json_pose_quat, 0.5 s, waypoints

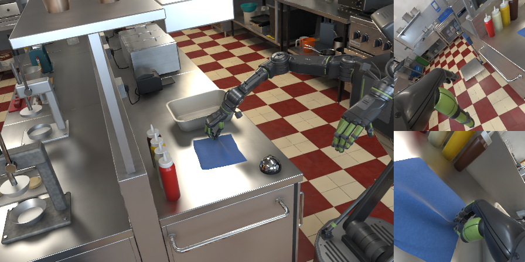R 629 -398 922, 3 -15 -99, 100 -9 4, 0, tips 16 41 122, 23 56 125, 4 56 124, -13 52 122, -28 53 109. L 422 270 1230, 0 0 -100, -100 0 0, 96, tips 15 12 123, 21 -106 124, 4 -106 125, -13 -107 122, -28 -104 102. Camera 1050 969 1836, -20 -83 -52, -94 31 -12
{"right": {"position": [0.629, -0.398, 0.922], "rotation": [0.062, 0.737, 0.672, -0.040], "gripper": 0.000, "thumb": [0.016, 0.041, 0.122], "index": [0.023, 0.056, 0.125], "middle": [0.004, 0.056, 0.124], "ring": [-0.013, 0.052, 0.122], "little": [-0.028, 0.053, 0.109]}, "left": {"position": [0.422, 0.270, 1.230], "rotation": [0.000, 0.708, -0.707, -0.001], "gripper": 0.096, "thumb": [0.015, 0.012, 0.123], "index": [0.021, -0.106, 0.124], "middle": [0.004, -0.106, 0.125], "ring": [-0.013, -0.107, 0.122], "little": [-0.028, -0.104, 0.102]}}

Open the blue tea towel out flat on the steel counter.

{"right": {"position": [0.631, -0.373, 0.967], "rotation": [0.063, 0.737, 0.672, -0.039], "thumb": [0.021, 0.076, 0.101], "index": [0.019, 0.034, 0.115], "middle": [0.005, 0.046, 0.119], "ring": [-0.013, 0.051, 0.122], "little": [-0.027, 0.053, 0.109]}, "left": {"position": [0.423, 0.270, 1.230]}}
